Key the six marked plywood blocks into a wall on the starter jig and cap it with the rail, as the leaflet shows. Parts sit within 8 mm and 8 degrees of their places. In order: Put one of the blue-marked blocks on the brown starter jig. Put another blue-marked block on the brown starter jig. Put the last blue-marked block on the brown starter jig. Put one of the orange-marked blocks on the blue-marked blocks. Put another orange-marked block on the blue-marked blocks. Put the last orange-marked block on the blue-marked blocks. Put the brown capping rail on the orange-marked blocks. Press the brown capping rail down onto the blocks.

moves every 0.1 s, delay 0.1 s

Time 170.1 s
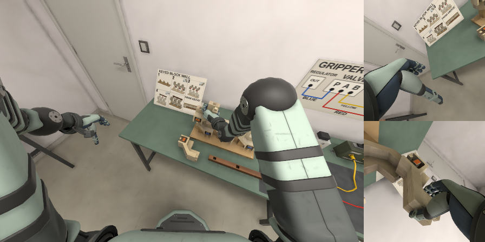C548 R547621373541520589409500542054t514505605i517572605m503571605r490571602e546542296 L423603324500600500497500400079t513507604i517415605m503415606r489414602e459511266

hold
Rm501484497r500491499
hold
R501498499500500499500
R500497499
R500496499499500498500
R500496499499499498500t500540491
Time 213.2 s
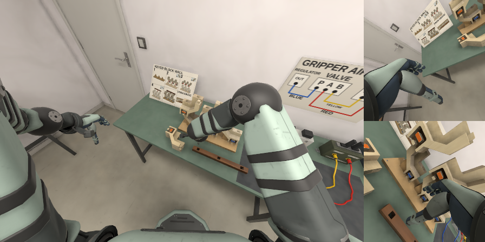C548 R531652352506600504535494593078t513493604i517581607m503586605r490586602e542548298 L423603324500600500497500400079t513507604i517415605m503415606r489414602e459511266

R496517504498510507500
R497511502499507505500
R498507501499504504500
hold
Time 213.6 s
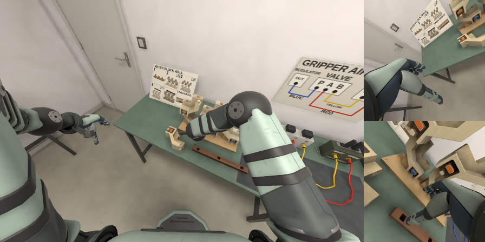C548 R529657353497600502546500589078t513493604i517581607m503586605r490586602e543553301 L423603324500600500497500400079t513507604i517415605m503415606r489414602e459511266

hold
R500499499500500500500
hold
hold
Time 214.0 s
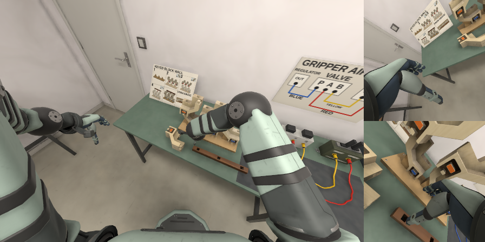C548 R529658354497600501546500589078t513493604i517581607m503586605r490586602e543553301 L423603324500600500497500400079t513507604i517415605m503415606r489414602e459511266

B500501500
B500508500
B500521500
B499535500
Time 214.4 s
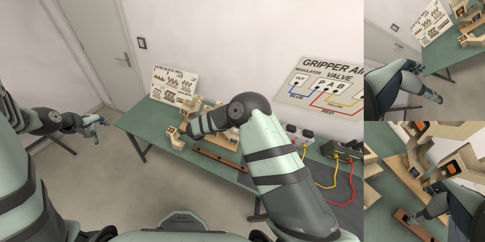C548 R528658354496600501546501589078t513493604i517581607m503586605r490586602e541553301 L422602324499600500497500400079t513507604i517415605m503415606r489414602e456511266

R495499499 B499545500
B499550501
B499549501
B499544500
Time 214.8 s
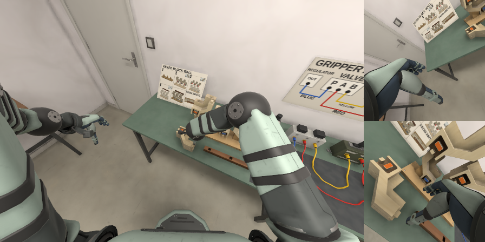C548 R529658353497600501546500589078t513493604i517581607m503586605r490586602e545553301 L423603324500600500497500400079t513507604i517415605m503415606r489414602e460511266

B499532499
B500518500
hold
hold
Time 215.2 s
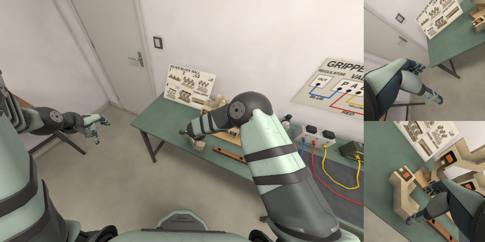C548 R530658354497600501546500589078t513493604i517581607m503586605r490586602e546553301 L424603324500600500497500400079t513507604i517415605m503415606r489414602e462511266

hold
hold
hold
hold
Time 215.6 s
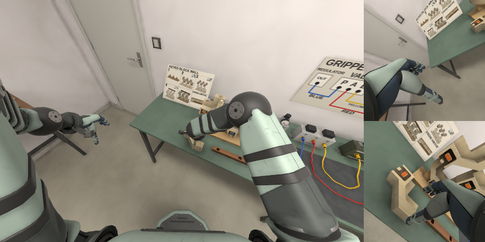C548 R529658353497600501546500589078t513493604i517581607m503586605r490586602e543553301 L423603324500600500497500400079t513507604i517415605m503415606r489414602e458511266

hold
hold
hold
R502501499
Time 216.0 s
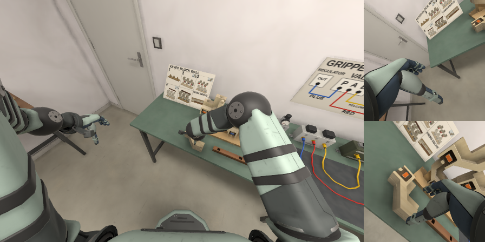C548 R529658354497600501546500589078t513493604i517581607m503586605r490586602e543553301 L423603324500600500497500400079t513507604i517415605m503415606r489414602e459511266

R501503500
R500506500
R501508500
R502509500
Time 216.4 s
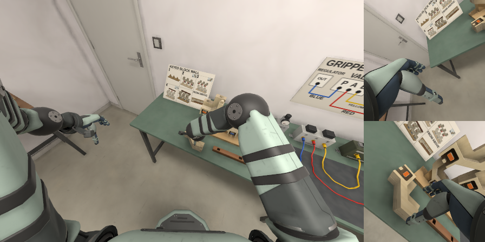C548 R529660354497600501546500589078t513493604i517581607m503586605r490586602e543555301 L423603324500600500497500400079t513507604i517415605m503415606r489414602e459511266

R502510499
R501510499
R501508500
R502506500
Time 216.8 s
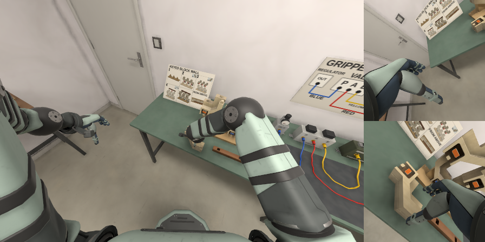C548 R529665354497600501546500589078t513493604i517581607m503586605r490586602e543559302 L423603324500600500497500400079t513507604i517415605m503415606r489414602e459511266

R502503499
R502501499
hold
hold
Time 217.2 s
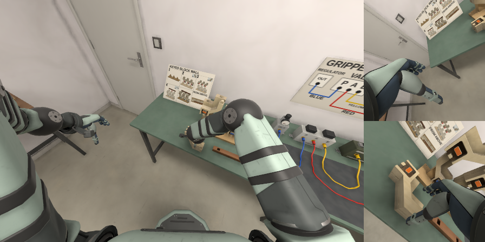C548 R530666354497600501546500589078t513493604i517581607m503586605r490586602e543560303 L423603324500600500497500400079t513507604i517415605m503415606r489414602e459511266

hold
R500502499
R500504499
R500506499
R500508499501500500500
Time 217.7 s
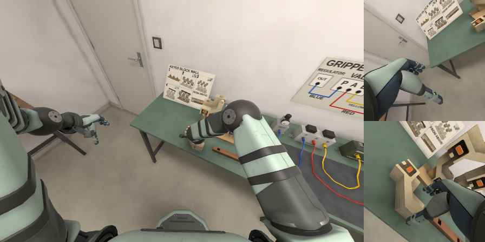C548 R530667354497600501546500589078t513493604i517581607m503586605r490586602e542561303 L423603324500600500497500400079t513507604i517415605m503415606r489414602e459511266

R501510499
R501511499
R501510499
R501511499
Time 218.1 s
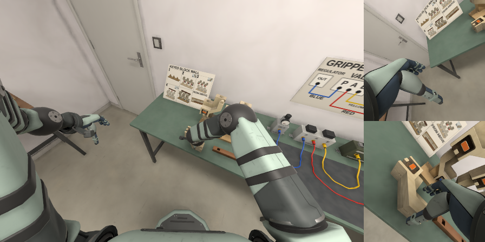C548 R530672354497600502546500589078t513493604i517581607m503586605r490586602e542565304 L423603324500600500497500400079t513507604i517415605m503415606r489414602e459511266

R501511499
R501511500
R501509499
R500508499
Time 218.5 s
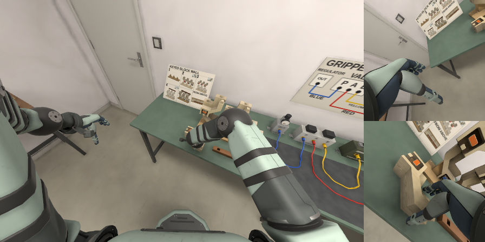C548 R530677354497600502546500589078t513493604i517581607m503586605r490586602e541570304 L423603324500600500497500400079t513507604i517415605m503415606r489414602e459511266

R500506499
R501504499
R501502499
hold
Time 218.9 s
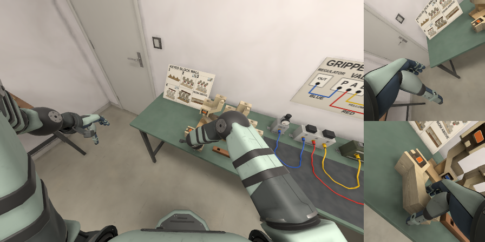C548 R530679354497600502546500589078t513493604i517581607m503586605r490586602e541572304 L423603324500600500497500400079t513507604i517415605m503415606r489414602e459511266

hold
Rt500503501i500505499m500499500r500499500
Rt500507501i500501499m500495500r500495500
Rt500503501i500501499
Rt500499500i500500499m500495500r500495500
Ri500502499m500495500r500495500
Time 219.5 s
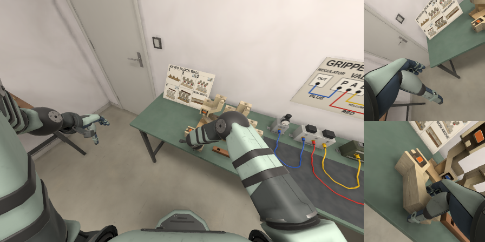C548 R530679355497600502546500589072t513495605i517580607m503581605r490581602e541572305 L423603324500600500497500400079t513507604i517415605m503415606r489414602e459511266

Ri501507498m500495500r500495500
Rm500495500r500495500
Rm500495500r500495500
Rm500495500r500495500
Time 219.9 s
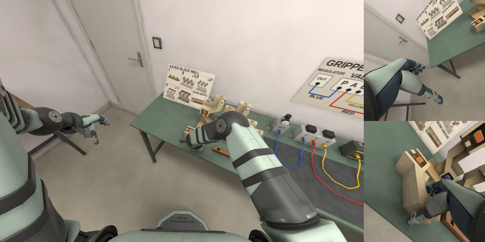C548 R530679355497600502546500589074t512493604i518584606m503575605r490575602e541572305 L423603324500600500497500400079t513507604i517415605m503415606r489414602e459511266

Ri500503499m500500499r500501500
Rt500518503i499494502m500496500
Rt501536501i499484503m500492499r500501500
Rt501527501i499488502r500496500
Rm500487498r500493500
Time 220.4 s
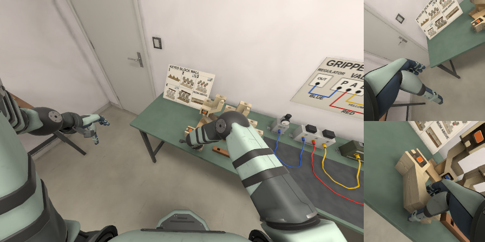C548 R530679355497600503546499589057t513508607i517579607m503576605r490577602e541572305 L423603324500600500497500400079t513507604i517415605m503415606r489414602e459511266

Ri500491501
Rt500517499i500490501r500493500
Rt500519499i500490501r500495500
Rt500521499i500489501m501488498r500496500
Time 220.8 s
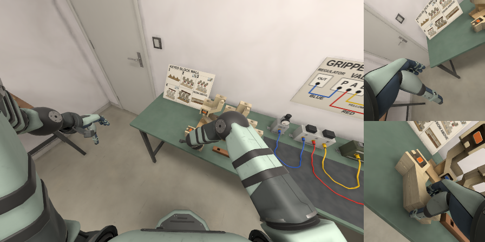C548 R530679355498600503546498589057t513506606i517578607m503574605r490575602e540572304 L423603324500600500497500400079t513507604i517415605m503415606r489414602e459511266

hold
Rt500523499i500488501m501487498
Rt500524499m500487498r500495500
Rt500525498i500487501
Rt500527498i500486501m500486498r500494500
hold
Rt500529497i500485501
hold
Rt500531496i500483501m501485497r501493500
Rt501532496i500482501m501484497
Rt501533495
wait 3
R500499499
R500498499
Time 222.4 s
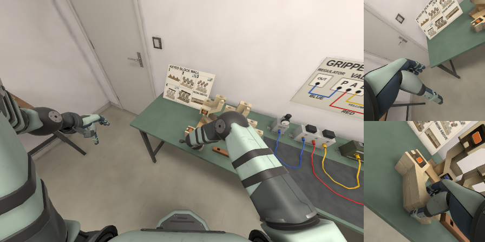C548 R530678355498600504546498589056t512507606i517577607m504574606r490575603e540572304 L423603324500600500497500400079t513507604i517415605m503415606r489414602e459511266

R500497499
R500495499
R500494499499500501500
R501493499
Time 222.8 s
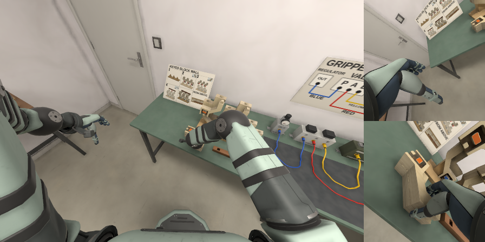C548 R529677354497600502546499589056t512506606i517576608m504573606r490574603e541570304 L423603324500600500497500400079t513507604i517415605m503415606r489414602e459511266

R502492499
R502492499
R501493499
R501494499
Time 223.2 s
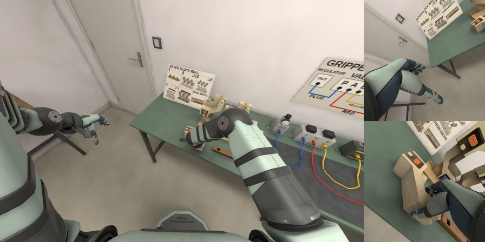C548 R530675354497600502546500589055t511506606i518575608m504573606r490574603e541568304 L423603324500600500497500400079t513507604i517415605m503415606r489414602e459511266

R501493499
hold
R500496500
Rt504534495m500485497
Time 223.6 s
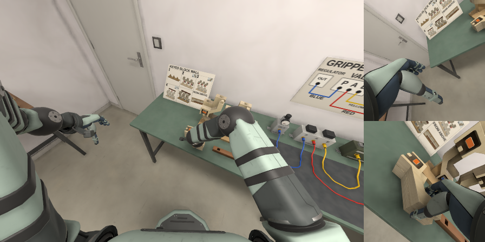C548 R530674354497600501546500589055t510506606i518575608m504573606r490574603e542567304 L423603324500600500497500400079t513507604i517415605m503415606r489414602e459511266

hold
hold
hold
Rt505534495r500496500
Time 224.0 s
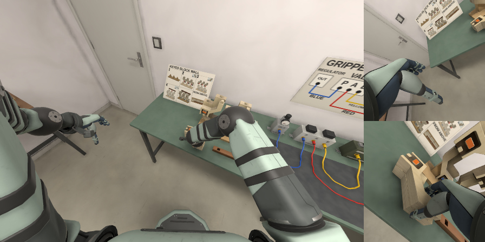C548 R530673355497600502546500589055t511505606i518575608m503573606r490573603e541567304 L423603324500600500497500400079t513507604i517415605m503415606r489414602e459511266

hold
hold
R501496499502499499500
R501493499503497497500
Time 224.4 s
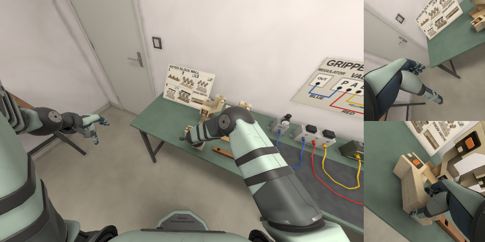C548 R530673355498600502546499589055t512505606i518575608m503572606r490573603e541567304 L423603324500600500497500400079t513507604i517415605m503415606r489414602e459511266

R501490498503495494500e498498499
R500487498503493492500e500498500
R501486498504492491500e501498500
R502485498505491490500e500497500
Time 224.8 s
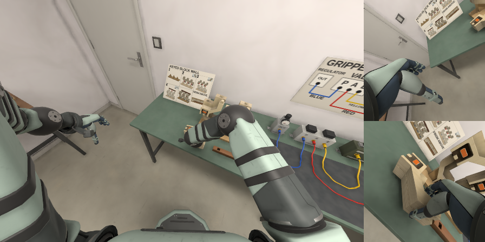C548 R530669355508599507537491593055t512505606i518575608m503572606r490573603e541565303 L423603324500600500497500400079t513507604i517415605m503415606r489414602e459511266

R503485497505491489500
R503484497505491489500e496495498
R502484497505491490500e501497499
R503484497504491490500e504498500
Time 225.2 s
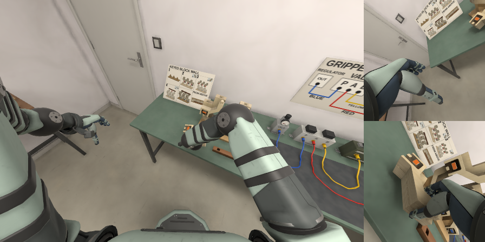C548 R532663354522596515522480596055t512505606i518574608m503572606r490573603e540563303 L423603324500600500497500400079t513507604i517415605m503415606r489414602e459511266

R504485497504491489500e503499500
R504487497505491489500
R503487497505491490500e499499500
R502486497504491490500e502499501
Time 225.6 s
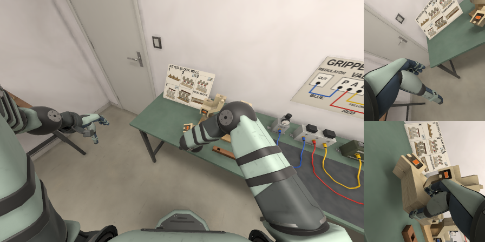C548 R533657354535591524505473596055t512505606i518574608m503572606r490573603e540562302 L423602324500600500497500400079t513507604i517415605m503415606r489414602e459511266

R503487497504491489500
R504489496505491489500
R503489496505491490500
R502489496504491490500
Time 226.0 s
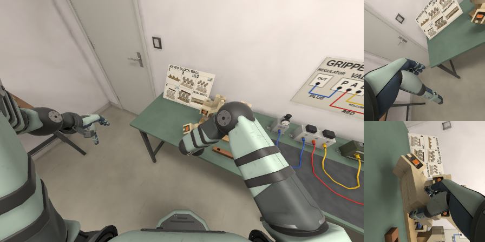C548 R534653353545582534487468594055t512505606i518574608m503572606r490573603e537561302 L423603324500600500497500400079t513507604i517415605m503415606r489414602e459511266

R502489497504492491500
R502491497504494493500
R502493498503496495500
R501495498502497497500
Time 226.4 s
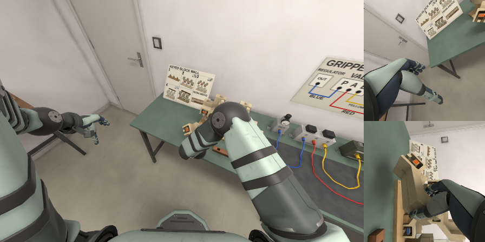C548 R535649353550575542474466591055t512505606i518574608m503572606r490573603e534560300 L423603324500600500497500400079t513507604i517415605m503415606r489414602e459511266

hold
hold
R501498498500500500500t503534496i498486500m500487498r500497500
hold
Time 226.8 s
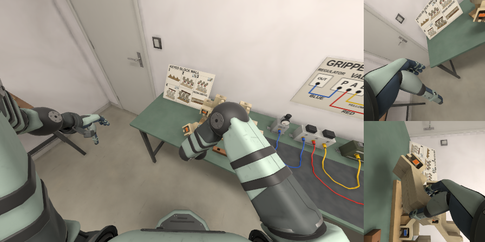C548 R535648353551574544472466590055t512505606i518574608m503572606r490573603e534560300 L423603324500600500497500400079t513507604i517415605m503415606r489414602e459511266

hold
hold
B499497500
B495489500
B490477500
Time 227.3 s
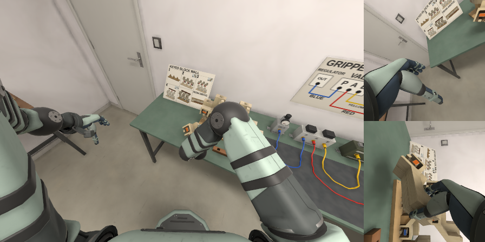C548 R536648352551574543472466590055t512505606i517574608m503572606r490573603e535560299 L423603324500600500497500400079t513507604i517415605m503415606r489414602e461511265

R504498497 B485465501
B480454501
B477447500
B475442500
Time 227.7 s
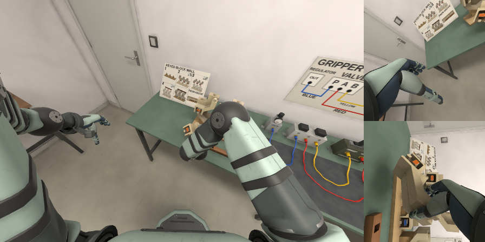C548 R536648352551574543473466590055t512505606i517574608m503572606r490573603e538560298 L424603323500600500497500400079t513507604i517415605m503415606r489414602e464511263

B475441500
B475441501
B476446501
B479452500
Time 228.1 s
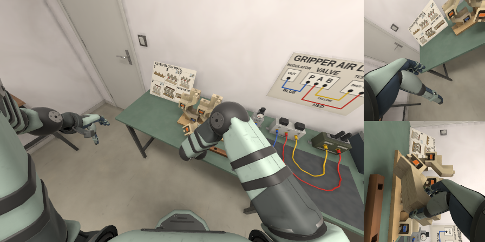C548 R535648353551574543473466590055t512505606i517574608m503572606r490573603e536560299 L423603324500600500497500400079t513507604i517415605m503415606r489414602e461511265

B483461500
B488472500
B493484500
hold
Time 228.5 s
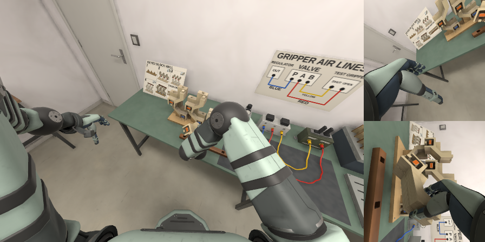C548 R534648353551574544473466590055t512505606i517574608m503572606r490573603e532560301 L422603325499600501497501400079t513507604i517415605m503415606r489414602e457512267

hold
hold
hold
hold
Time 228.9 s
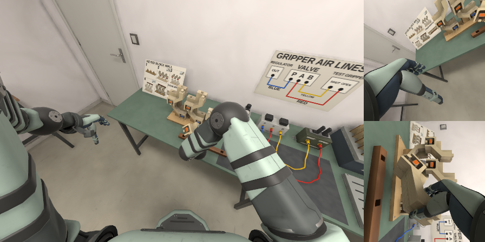C548 R536649352551574543472466590055t512505606i517574608m503572606r490573603e535560300 L423603324500600500497500400079t513507604i517415605m503415606r489414602e460511266

hold
hold
hold
hold
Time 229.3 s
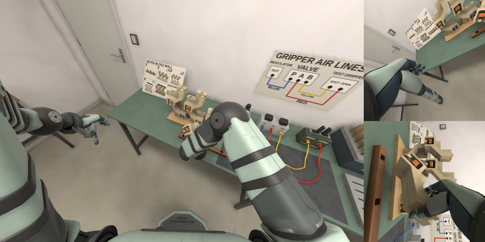C548 R535648353551574544472466590055t512505606i517574608m503572606r490573603e533560300 L423603324500600500497500400079t513507604i517415605m503415606r489414602e458511266

hold
R503495499501499500500
R507491501501498499500
R511486503501498497500
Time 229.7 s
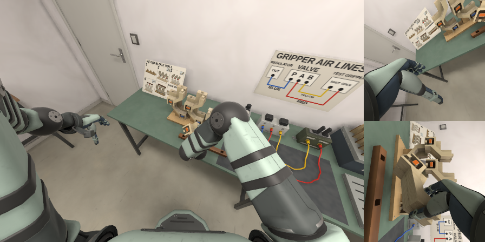C548 R536648353551574544471466590055t512505606i517574608m503572606r490573603e535559300 L423603324500600500497500400079t513507604i517415605m503415606r489414602e459511266

R513484503502497496500t502534496e515489501
R515482503502496496500e522489503
R517481504502496496500
R518478504503495495500
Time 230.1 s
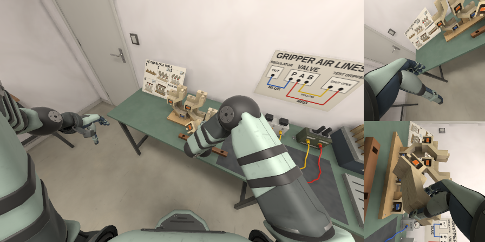C548 R541641355553570548465466588055t511505606i517574608m503572606r490573603e542553300 L423603324500600500497500400079t513507604i517415605m503415606r489414602e459511266

R518477503503495495500
R517476504502495495500
R517477505502496495500
R517478505502496495500e517480492
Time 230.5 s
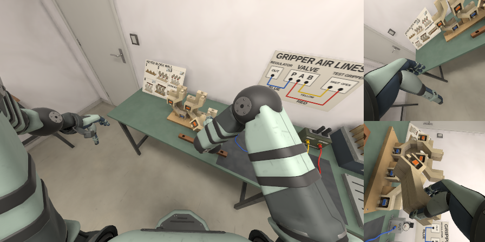C548 R549632358555564554456467584055t511505606i517574608m503572606r490573603e547544297 L423603324500600500497500400079t513507604i517415605m503415606r489414602e459511266

R518478505502495495500
R518477505503494494500
R517478506503494493500
R517479507503493492500
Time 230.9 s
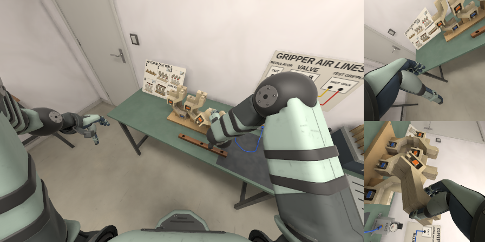C548 R556623360556557560447469579055t511505606i517574608m503572606r490573603e552536293 L423603324500600500497500400079t513507604i517415605m503415606r489414602e458511266

R517480507503492492500
R516483507504492491500
R513486508504491491500e484499496
R510490509504491490500e485505500
